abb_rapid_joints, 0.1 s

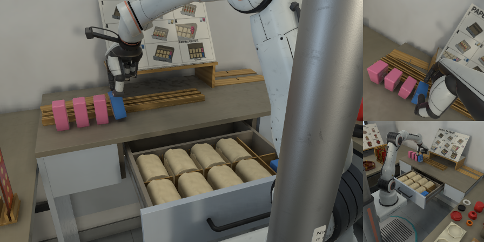R joints -18 19 90 -16 40 14, 718 232 225, -1 15 -99, 100 1 -1, 26, tips 23 34 155, 23 100 158, 9 64 89, -14 61 80, -31 59 73. Torso joints 390. Base. Camera -231 335 583, 85 -30 -44, -34 -94 -1
MoveAbsJ [-17.8,19.0,89.8,-16.4,39.7,14.2], vmax, fine, tool0;
g_MoveTo 26.1;
Set_thumb [23.0,34.3,155.4];
Set_index [23.2,99.7,158.1];
Set_middle [8.7,63.5,88.9];
Set_ring [-14.2,61.1,79.5];
Set_little [-31.5,59.3,72.6];
Set_torso [390.3];
Set_base [0.0,0.0,0.0];

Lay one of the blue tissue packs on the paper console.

MoveAbsJ [-17.8,18.9,89.8,-16.3,39.8,14.1], vmax, fine, tool0;
g_MoveTo 11.1;
Set_thumb [24.0,39.2,153.5];
Set_index [24.2,94.7,155.1];
Set_middle [8.7,63.6,88.8];
Set_ring [-14.6,60.9,79.6];
Set_little [-31.0,59.3,72.6];
Set_base [-0.2,0.0,0.0];
